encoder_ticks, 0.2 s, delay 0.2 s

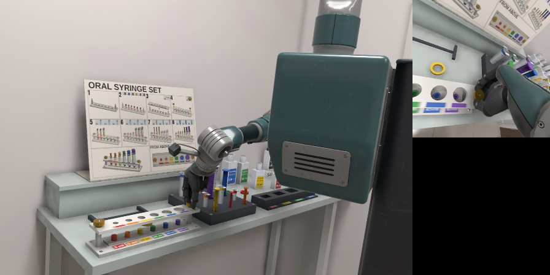R joints 67 53 -93 132 -147 102 -61, 424 -173 75, 0 1 -100, 77 -64 0, 17, tips 13 27 124, 24 59 126, 6 59 125, -9 41 57, -21 40 52. Torso joints 754. Base. Camera -87 645 411, 50 -85 -15, -85 -52 10
2808,2653,984,3548,370,3205,1356,17,13,27,124,24,59,126,6,59,125,-9,41,57,-21,40,52,754,0,0,2048

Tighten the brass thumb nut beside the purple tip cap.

2944,2500,889,3369,754,3336,1910,2,18,49,117,21,45,120,5,49,120,-10,41,57,-21,41,51,754,0,0,2048
